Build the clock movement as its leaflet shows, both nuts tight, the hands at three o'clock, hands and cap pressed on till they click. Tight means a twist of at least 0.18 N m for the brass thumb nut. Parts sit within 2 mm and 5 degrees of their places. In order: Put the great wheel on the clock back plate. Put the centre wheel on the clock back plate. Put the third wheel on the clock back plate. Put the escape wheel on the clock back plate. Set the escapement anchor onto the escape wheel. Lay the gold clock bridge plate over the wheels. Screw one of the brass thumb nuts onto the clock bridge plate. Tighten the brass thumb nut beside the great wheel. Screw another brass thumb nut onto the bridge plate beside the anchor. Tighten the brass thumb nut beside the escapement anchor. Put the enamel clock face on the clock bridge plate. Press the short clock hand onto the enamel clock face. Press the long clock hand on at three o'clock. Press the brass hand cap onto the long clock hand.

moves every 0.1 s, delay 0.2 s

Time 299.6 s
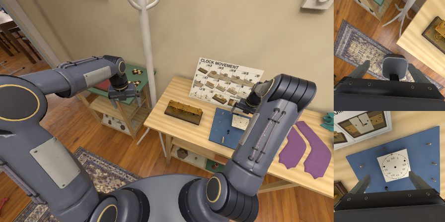C551 R618668367500600499587500452110e582564314 L447623356500600500599500511110e425541284

R503507498501496500500
R501503498
hold
hold
hold
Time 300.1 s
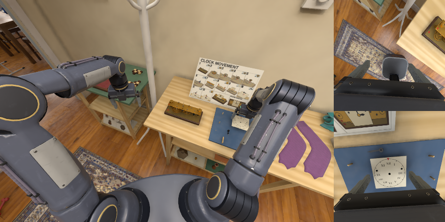C551 R621673366500600500592500461110e585567314 L447624356500600500599500511110e425541284

R500502499
R500506499
R500510498
R500512498
R500509499
R499506500
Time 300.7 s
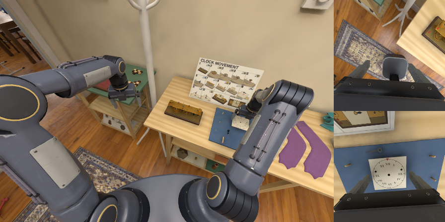C551 R621675366500600500592500461110e586568315 L447624356500600500599500511110e425541284

hold
hold
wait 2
R499500499500500500460
R499500499500500500460
R499500499500500500460
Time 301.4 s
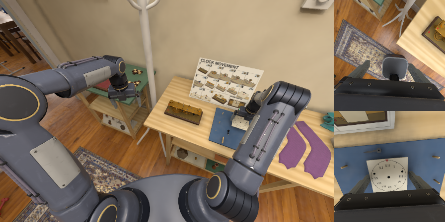C551 R621678366500600500592500461110e586570316 L447624356500600500599500511110e425541284

R499500499500500500460
R499500499500500500490
R499500499500500500490
R499500499500500500490
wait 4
R500492499
R499482499
R494467500
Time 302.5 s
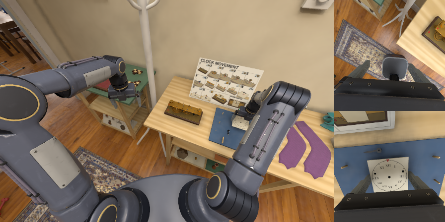C551 R621677366500600500592500461103e586569316 L447624356500600500599500511110e425541284

R486457502
R476453505
R465456508
R456465510
R450475511
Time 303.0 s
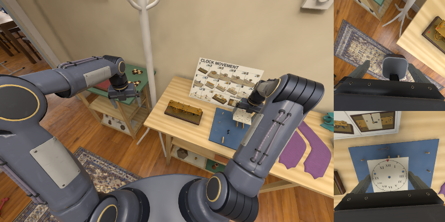C551 R614659367500600500592500461103e581560311 L447624356500600500599500511110e425541284

R446488513
R443496514e473495507
R442501515
R442502515
R445502515
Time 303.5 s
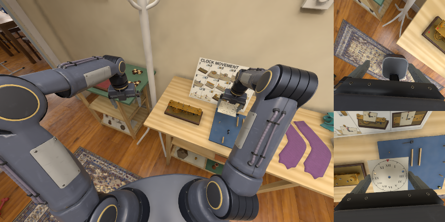C551 R584650375500600500592500460103e566551310 L447623356500600500599500511110e426541284

R445501515
R445499514
R443498513
R443499512
R443500513
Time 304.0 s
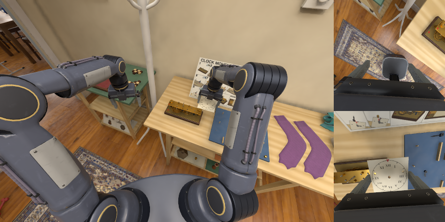C551 R555650383500600500592500461103e553553315 L447623356500600500599500511110e426541284

R445501512
R447502512501499500500
R460507509
R474512506
R487512503
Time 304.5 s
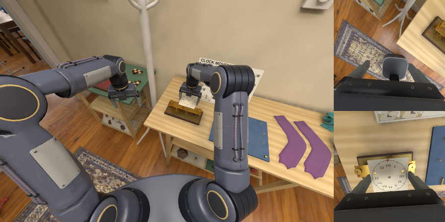C551 R529651390500600500592500461103e540558320 L447623356500600500599500511110e426541284

R496508501
R500504499
hold
hold
hold
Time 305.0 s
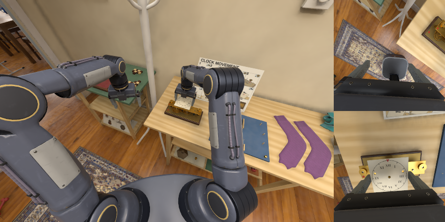C551 R526655391500600500592500461103e538560322 L447623356500600500599500511110e426541284

R499501499
R499502499
R500503499
R500503499
R500504499
R500504499
R500504499
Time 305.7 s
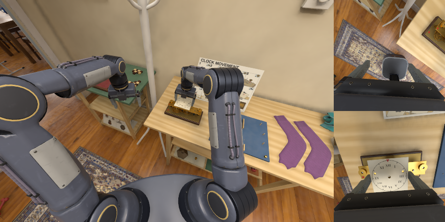C551 R526656391500600500592500461103e538561322 L447623356500600500599500511110e426541284

R499505499
R499506498
R499506498
R499506499
R499506499
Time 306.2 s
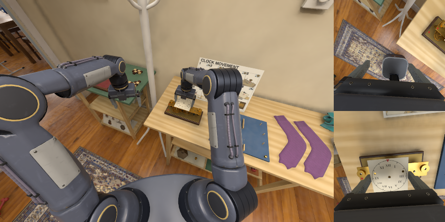C551 R526659391500600500592500461103e537562323 L447623356500600500599500511110e426541284

R499506499
R499506499
R499506499
R500504499
R500504498
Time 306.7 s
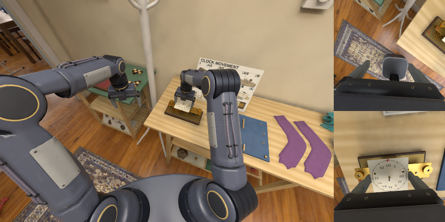C551 R525662391500600500592500461103e537563324 L447623356500600500599500511110e426541284

R500504499
R500503499499500500500
R500503499
hold
hold
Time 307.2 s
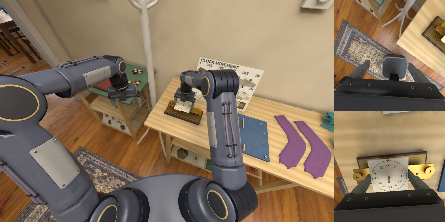C551 R526663391500600500592500461103e537564325 L447623356500600500599500511110e426541284

R500500499
hold
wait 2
R499501499500500500514
hold
hold
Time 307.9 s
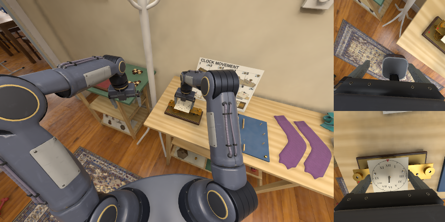C551 R526663391500600500592500461103e537564325 L447623356500600500599500511110e426541284

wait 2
R500500499
hold
R500495498
R499489498
R498478499
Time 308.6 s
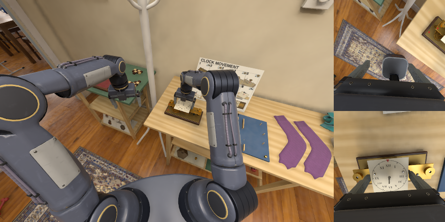C551 R526663391500600499592500461110e537564325 L447623356500600500599500511110e426541284

R499468500501500499460
R506470496500502499460
R516480490500504500460
R529491483500506500460
R540496476500508500460
